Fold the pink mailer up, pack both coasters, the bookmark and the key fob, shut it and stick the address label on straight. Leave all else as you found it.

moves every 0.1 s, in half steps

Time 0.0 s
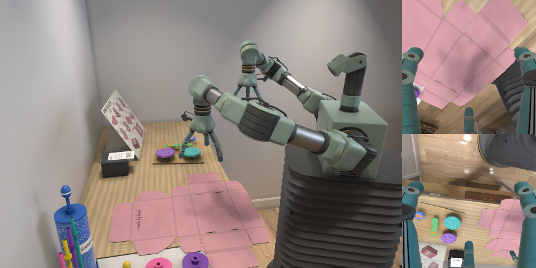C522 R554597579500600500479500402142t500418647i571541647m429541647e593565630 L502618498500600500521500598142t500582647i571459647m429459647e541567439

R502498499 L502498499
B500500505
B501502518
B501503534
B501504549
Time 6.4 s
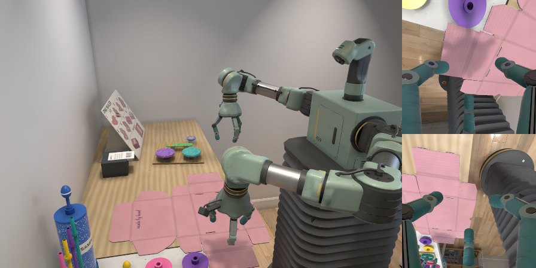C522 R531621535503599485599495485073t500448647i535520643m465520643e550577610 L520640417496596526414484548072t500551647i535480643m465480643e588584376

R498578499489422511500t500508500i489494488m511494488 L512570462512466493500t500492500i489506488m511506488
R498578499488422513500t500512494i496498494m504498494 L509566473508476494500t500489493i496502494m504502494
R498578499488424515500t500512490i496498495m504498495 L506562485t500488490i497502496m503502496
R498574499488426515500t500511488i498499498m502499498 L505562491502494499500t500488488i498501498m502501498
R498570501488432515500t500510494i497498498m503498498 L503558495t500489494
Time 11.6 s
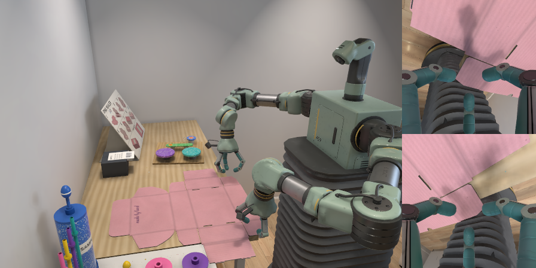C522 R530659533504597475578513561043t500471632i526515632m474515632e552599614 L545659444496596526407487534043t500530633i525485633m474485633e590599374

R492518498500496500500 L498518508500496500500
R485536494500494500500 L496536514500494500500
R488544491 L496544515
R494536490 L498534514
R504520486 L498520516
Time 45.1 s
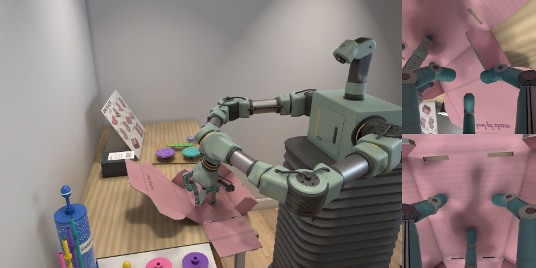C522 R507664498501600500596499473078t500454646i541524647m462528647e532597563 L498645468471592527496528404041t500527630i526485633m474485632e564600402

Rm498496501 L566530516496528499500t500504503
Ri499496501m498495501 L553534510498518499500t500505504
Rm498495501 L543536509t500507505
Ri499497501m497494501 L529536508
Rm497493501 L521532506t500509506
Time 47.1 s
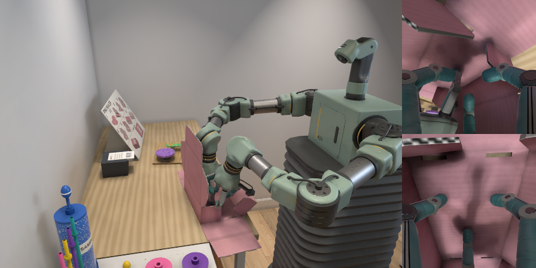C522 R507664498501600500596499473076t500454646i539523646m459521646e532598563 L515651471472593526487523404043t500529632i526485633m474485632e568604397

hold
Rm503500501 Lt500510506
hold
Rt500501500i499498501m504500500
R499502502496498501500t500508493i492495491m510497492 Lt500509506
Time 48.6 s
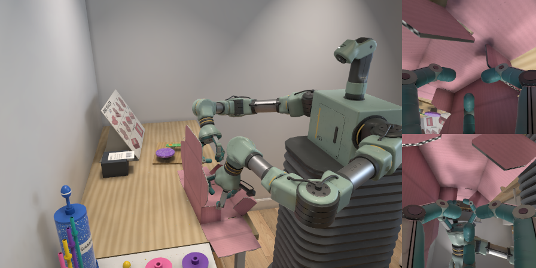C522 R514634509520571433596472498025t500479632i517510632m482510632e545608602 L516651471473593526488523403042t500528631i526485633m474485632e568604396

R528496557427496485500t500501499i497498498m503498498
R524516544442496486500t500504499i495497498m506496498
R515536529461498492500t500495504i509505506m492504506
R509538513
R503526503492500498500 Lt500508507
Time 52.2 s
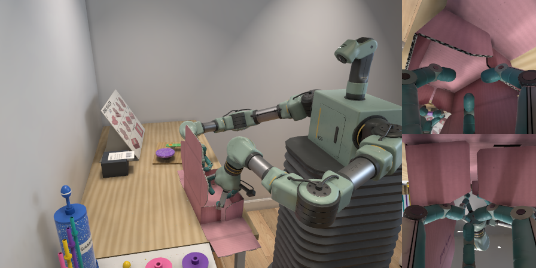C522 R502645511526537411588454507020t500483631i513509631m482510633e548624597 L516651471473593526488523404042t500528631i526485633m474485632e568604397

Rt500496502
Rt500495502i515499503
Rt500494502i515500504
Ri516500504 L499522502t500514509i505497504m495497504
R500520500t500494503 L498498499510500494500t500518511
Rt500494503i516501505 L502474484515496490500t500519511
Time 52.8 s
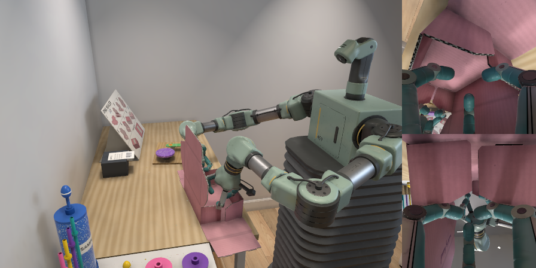C522 R501645511526538411588454507022t500481632i515508631m482510633e548624597 L516651471474593526488524404049t500531635i529483636m471483635e568604397

Ri516502505 L509456451523484483500t500518507
Rt500493503 L516446417533474476500
L526442395537466469500t500498498
Rt500492503i513501503 L532452382535464468500t500490496
L535468377525470469500t500489496
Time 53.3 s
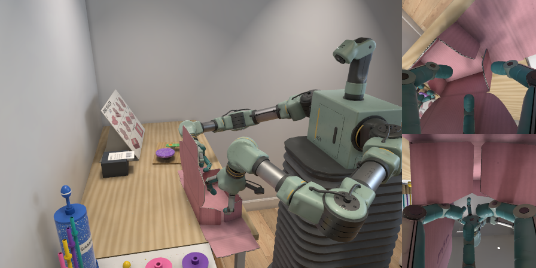C522 R501645511526538411589455507025t500481632i519509633m482510633e548623597 L520640455483589542512544411059t500543640i531482637m470483636e580603383

Rt500492503i512502503 L535498377513478476500t500493497
L531528386502490486500
L525560405
Ri511502503 L520584435501500498500
L513598460504500501500
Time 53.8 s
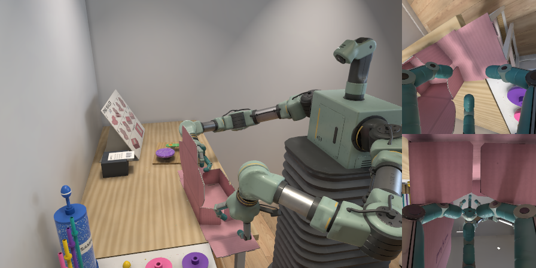C522 R501645511526538411589455507026t500479632i519510633m482510633e548623597 L527647431489588545525547415055t500536637i531482637m470483636e595605373

L509602475506500502500
Ri511501503 L506594485506500502500
L504582493e512532501
Ri510501503 L500566506e502530507
L494550521e491524512
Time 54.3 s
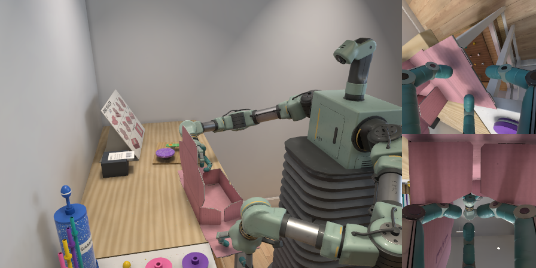C522 R501645511526538411589455507026t500479632i518511633m482510633e548624597 L528668428488587549525550417055t500536637i531482637m470483636e600614372

L492532537
Rt500494503i510500503 L489518547500500500500m499499501
L489502549m498498502
L491484541i501496502
Ri509500503 L492466537i502494504m496494505
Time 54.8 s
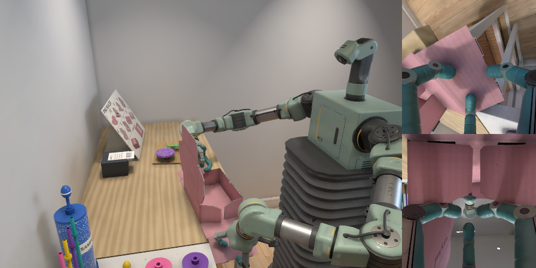C522 R501645511526538411589455507026t500479633i519511633m482510633e548624597 L526670433487586549525550417052t500539638i529487634m472487634e597617374

Ri509500502 L493446535496502499500i503493504m496493505
Ri508499502 L492428539t500492497i503495503m496493504
L489416542t500489496i501499500m497495502
L486414552500500500500t500486495i500502499
Rt500495502i507499501 L481414563t500482494i499502499
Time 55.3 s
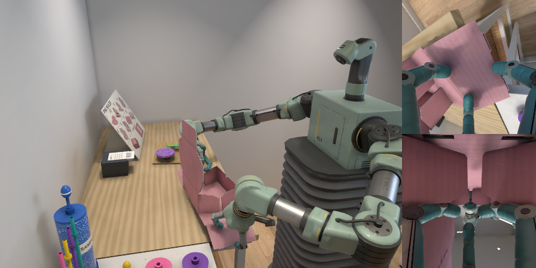C522 R501645512525539411589455506029t500476634i519513634m482510633e548624598 L524656440487588547526548416063t500546639i531481638m469481638e591611376

Rt500498501i507496501 L480418573t500481493
Rt500501500 L480426582t500485497i499501500m498500501
Rt500504498i499497499 L483438580t500496501i496503499m505505498
Rt500505498i494500499 L486450577t500498502i492505497m510508496
Rt500504498i493501498 L493454556502500501500t500494499i489507495m513509494
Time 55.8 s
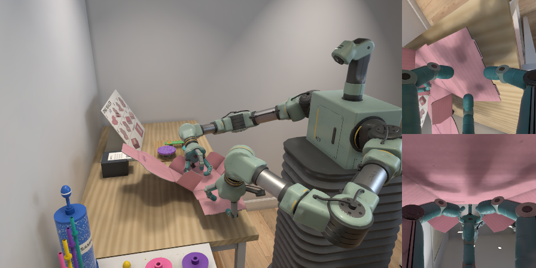C522 R501648511526538411588453506029t500477634i523509634m482510633e549625597 L519642456488587547525548416049t500532637i528484636m472483637e580605384

L503450513506500502500t500504501i503498501m497500500
L513452460510500503500t500506500
L526472410512500503500
L535496383514500504500
L538516374515500504500t500500499m499499500
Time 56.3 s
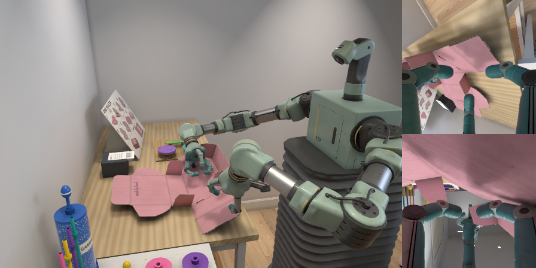C522 R501648511526537411588453507025t500479633i518510633m482510633e549625597 L522635447486584552525554420054t500536637i530483637m469483637e587603377

L534532381517500505500
L530552394515500504500
L526566410514500504500t500500501
L521568431510500503500
L515556452
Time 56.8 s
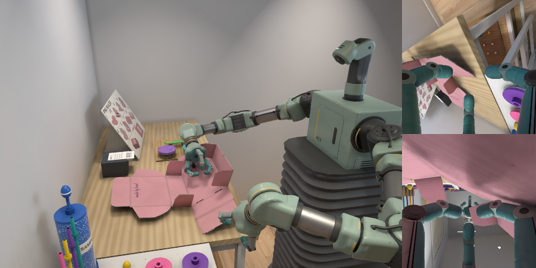C522 R501648511526537411588453507025t500479633i518510633m482510633e549625597 L528646424484577562523564426054t500535637i530482637m469482637e605608368

L509532475
L503512490499500502500
hold
hold
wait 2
L503496503
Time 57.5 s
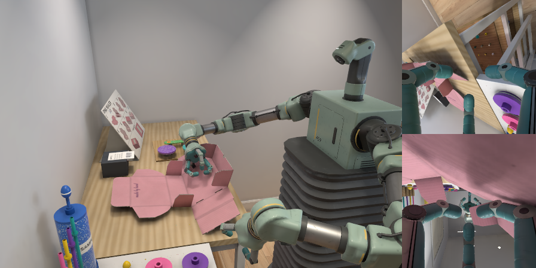C522 R501648511526537411588453507025t500479633i518510633m482510633e549625597 L529651421483576562522565427054t500535637i530482637m469482637e607610367

L505496503
hold
hold
hold
R503476490t500496500i503502500m497502500 L485466508489508501500t500499498i498501496m503502496
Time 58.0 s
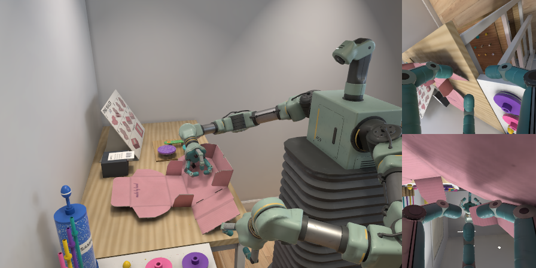C522 R501648511526537411588453507026t500479633i518510633m482510633e549625597 L530650421484577562522564427054t500535637i530482637m469482637e608610367

R503454482t500488500i510506501m489507501 L467434516477516502500t500495496i496502496m504502496
R502432476t500486506i517510511m483510511 L444406533464524505500i496502496m504502497
R499422479t500480513i515509512m485509512 L431406548456530509500i496502499m504502499
R500408484t500486512i512507510m488507510 L416428575450536518500i497502499
R500396492506500502500i506504505m493504505 L406456595448540523500t500499500i495503500m505503500
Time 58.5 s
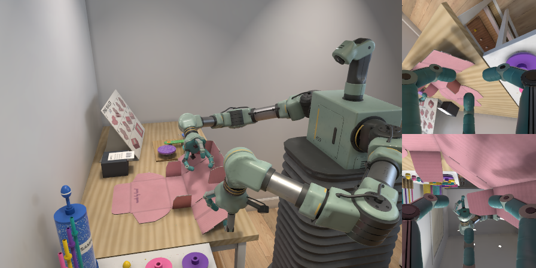C522 R501632506526538411588453506071t500456645i537521645m463522645e546620596 L515634430489591540500541409042t500530633i525485633m475486633e588597376

R505400514525500507500 L400478612447544527500t500498500m505503500
R507412537547502511500m499501501 L398488618447546527500t500498500i496503500
R512436557566504516500t500499500 L401496621448546525500t500495500i496503500m505503500
R515456568576506518500t500499500 L408500620451546520500t500494500i495503500m505503500
R517470575580506519500 L422510620457544515500i495502500m505503500
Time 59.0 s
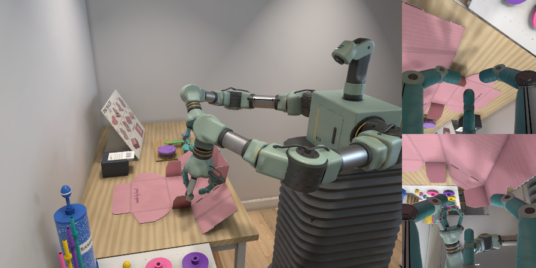C522 R502618517519573434592464487075t500455647i539523647m460523647e543597600 L492633455481598508463500407028t500524633i518490633m482490633e562584404

R517476577580506519500 L437516618464542509500t500496500i495502500m505503500
R514480570575506520500 L450524615470540504500t500496500i495503500m505503500
R511482559564506517500 L457526613473540501500t500496500i496503500m505503500
R509488536542504511500 L461528614473540501500t500495500i495503500m505503500
L465532609475538500500t500495500i495503500m505503500
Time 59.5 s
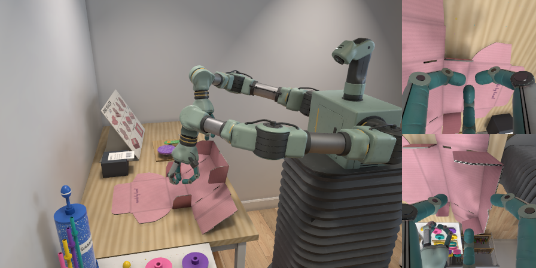C522 R504615531506596474594486470075t500455646i539523647m460523647e544576601 L481639480479597492436480426013t500518633i512493633m490494633e550581439

L475546586482530499500t500495500i495503500m505503500
L486562558488518499500t500495499i495503499m505503499
L499574529494508500500t500495499i495503499m505503499
L505570512t500495500i495503500
L508548502t500495500i496502500
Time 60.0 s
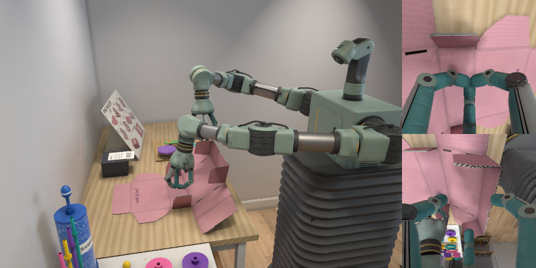C522 R504616531506597475595486470075t500455646i539523647m460523647e544575600 L478653491479597486428475435001t500511633i507497634m494497634e550590460

Lt500495500
Lt500494499
Lt500497498i494503496m505502496
Lt500492493i487507489m513507489
Lt500486488i480512480m521511480
Lt500482485i476514473m525514474
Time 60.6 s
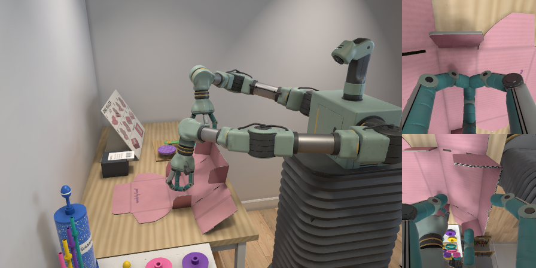C522 R504615532506597475595486470075t500454646i539523647m460523647e544575600 L478655491478597486428475435000t500507632i505497633m495498633e550592460

L505498495m524513475
R507496498 L506498493
L506498491i476513475
L508496494
R503496497
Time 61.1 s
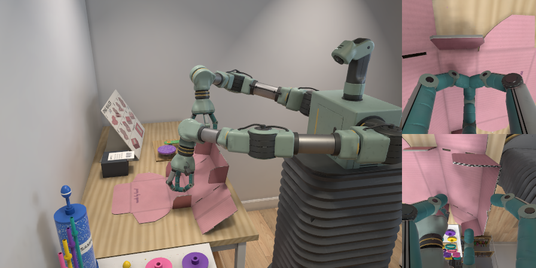C522 R504615531506597475595486470075t500455646i539523647m460523647e544575600 L478655490478597486428475435000t500507632i505498633m495498633e549591459

L505496497
hold
L505502497
L505522495
L509542488500502500500
L511548476
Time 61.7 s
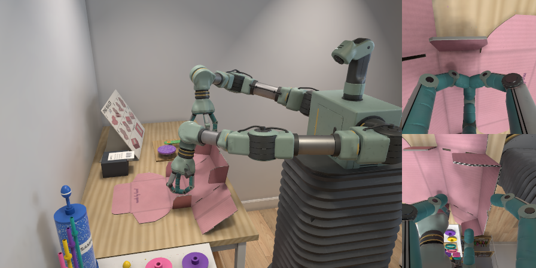C522 R504615531506597475595486470075t500455646i539523647m460523647e544575600 L479658490479597486428475435000t500507632i505498633m495498633e549594458

L512538464
L512522456
L513508450
L516500446
L517496445
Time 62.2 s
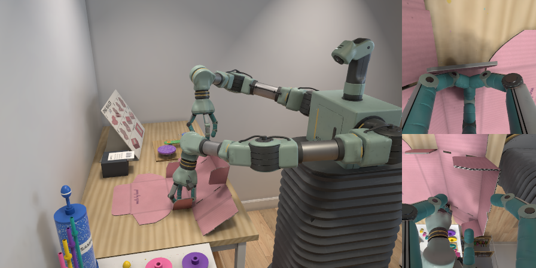C522 R504615531506597475595486470075t500455646i539523647m460523647e544575600 L481664481478597487428475435000t500507632i505498633m495498633e549596446

L516494442
L514496442
L513496443
L513498443
L513498445
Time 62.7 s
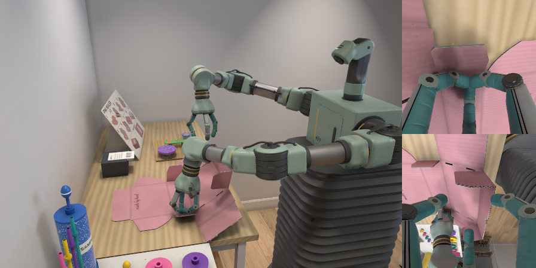C522 R504615531506597475595486470075t500455646i539523647m460523647e544575600 L483664469478597487428475435000t500507632i505498633m495498633e551595433

L512500447
L508500463
L505494483
L501474511
L497448526
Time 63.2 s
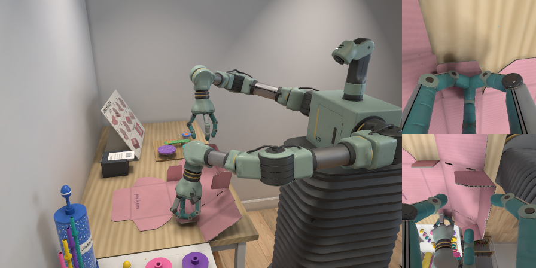C522 R504615531506597475595486470075t500455646i539523647m460523647e544575600 L484663462478597487428475435000t500507632i505498633m495498633e552594427

L497416526501500502500
R503498495 L498394514504494501500
R503502468508500502500 L496394501519474505500
R501506436514500504500 L490412491535452509500
R501510413519500505500 L483442485549432511500
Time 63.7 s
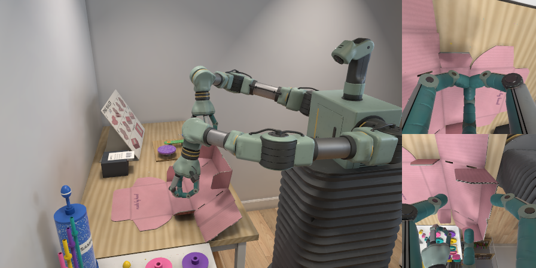C522 R504616527505597478595488470075t500454646i539523647m460523647e542574595 L483643466477597493438479424000t500507632i505498633m495498633e552584427

R501510405521500506500 L478464482556424509500
R501512405523500506500 L476478483560420502500
R502512407522500504500 L477480486561420498500
R503512410522500504500 L478482488557426495500
R503510418519500505500 L482484489551436495500
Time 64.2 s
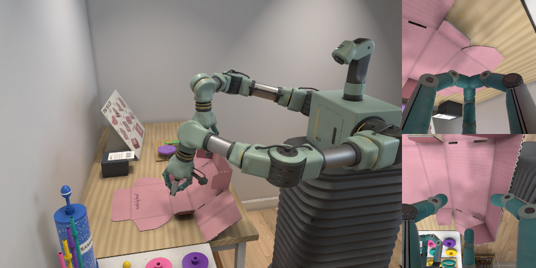C522 R504619509503600493595495469075t500455646i539523647m460523647e535570572 L477638463472594517487514402000t500507632i505498633m495498633e555590417

R505506443 L489488493534458497500
L497492495517480498500
R503498497
L503498505
hold
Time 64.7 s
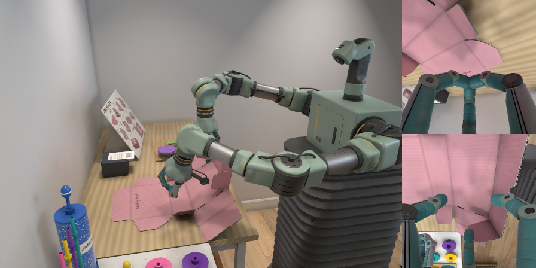C522 R504620500500600500595500469075t500455646i539523647m460523647e535568563 L475636462468591528511533406000t500507632i505498633m495498633e556594415

hold
hold
hold
R503498503 L503498505
hold
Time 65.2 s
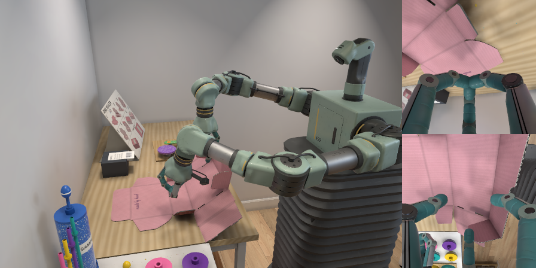C522 R504620500500600500595500469075t500455646i539523647m460523647e535568563 L475636462468591528511533406000t500507632i505498633m495498633e556594415

hold
R501498502
hold
hold
R492514523 L511500497492526506500t500486488i480511479m520511479
R484530545 L519502491484554514500t500499496i495503491m505502491
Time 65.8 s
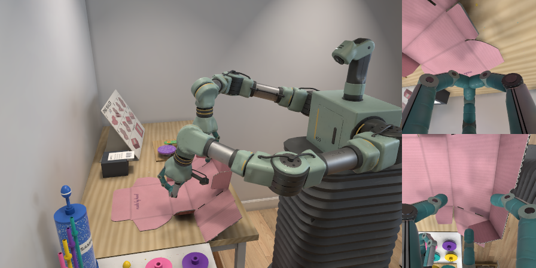C522 R503621501500600500595500469075t500455646i539523647m460523647e535569564 L475637463469591528507532406000t500507632i505498633m495498633e556594415

R478552558 L526506488476578520500t500516501i514492499m487491499
R482564553 L528508487473588522500t500519501i520488500m480487500
R489576541 L532506488475592522500t500520503i519489502
R497580526 L533504486475594524500
R501578519 L533504486477594525500
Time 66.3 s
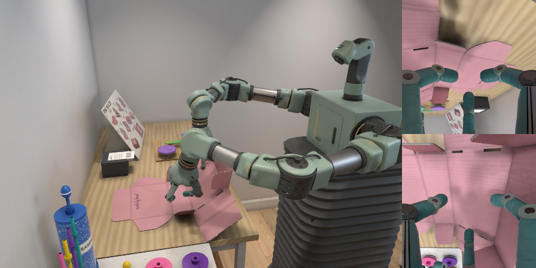C522 R499634511501600500595499469075t500455646i539523647m460523647e534578573 L480639460473591530450513414037t500527633i523487632m477486632e559593409

R507574514 L531506485476594527500
R509568513 L531508485479594525500
R512562507e497552503 L530508487479594525500
R515558504 L530508487481594526500e510508484
R518556503 L530510489480594528500
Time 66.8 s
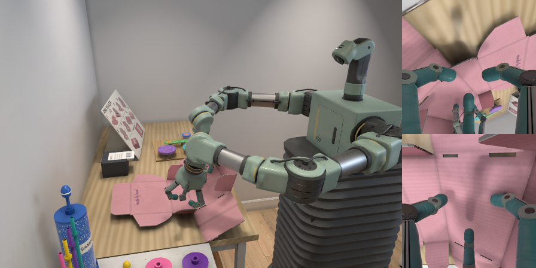C522 R501651513500600500595500469075t500455646i539523647m460523647e534589576 L487641457478592533404485477043t500530633i526486633m475485632e562592403

R519556505 L533520492483586524500
R519554507 L535530501486574521500
R515548506 L532544511492546514500
R509542505 L526552517496522507500
R504526501 L518540517
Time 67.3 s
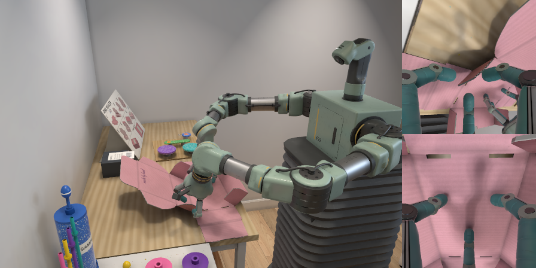C522 R504663514500600500595500469075t500455646i539523647m460523647e534597578 L494649457481592534408471525043t500530633i526486633m475485632e565596399

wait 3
Ri500500501
hold
hold
Rm499500501
Ri501501501 L499498502
hold
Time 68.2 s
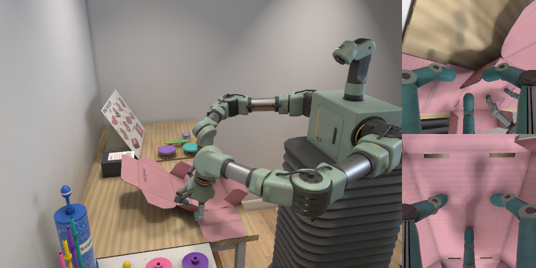C522 R504664514501600500595499469075t500455646i540523646m461523646e534597578 L495651458481592534408471526043t500530633i526486633m475485632e565598400

hold
L500496500
hold
hold
Ri500501502m498499501 L496506514502500501500
L492514529504502501500
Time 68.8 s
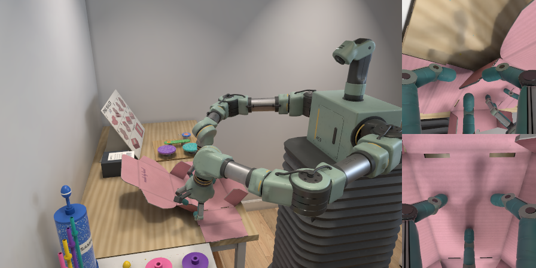C522 R504664514501600500595499469075t500455646i540523646m461523646e534597578 L494651459481592534408471525043t500530633i526486633m475485632e564598400

L487516548506502502500
Ri501501501 L484510560
L493500558504500501500
L501486544
R503510503 L507478535
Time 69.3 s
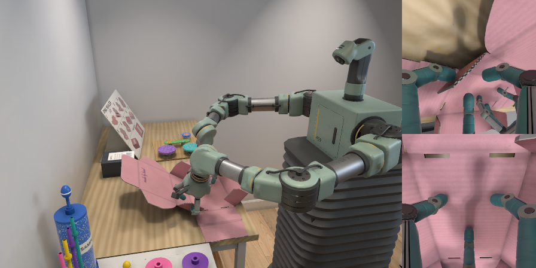C522 R504664514501600500595499469075t500455646i539523647m461523647e534597578 L492653470480591537408470525043t500530633i526486633m475485632e561600407

Ri501501501m498500500 L509476538
L503480544
L497486549
Ri502502501 L490494553
L483500555
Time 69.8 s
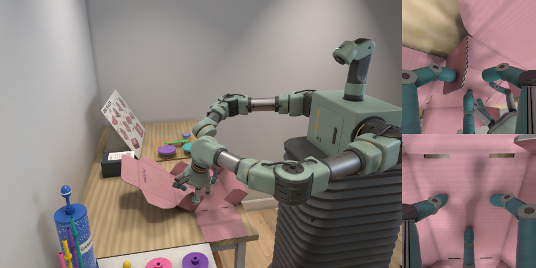C522 R504664514501600500595499469075t500455646i539522647m460523646e534597578 L492650478480590538408469525043t500530633i526485633m475485632e558598412

L475510553
L470518550i499500500
L466528543501500498500
Ri503502501 L464536534501500496500
L467542524501500496500
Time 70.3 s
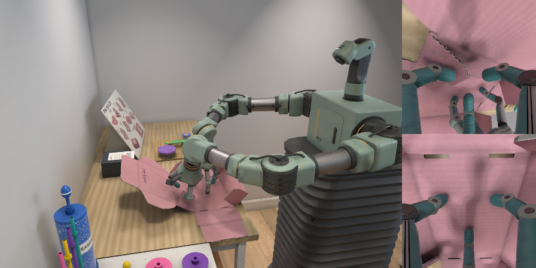C522 R504664514501600500595499469075t500455646i539523647m460523646e534597578 L485653489481591538408470525043t500530633i526485633m475485632e553600426

L475546516501502496500
L483540510501502496500
L491526504
Ri504502501 L507490496500500500500
L527456484499498504500
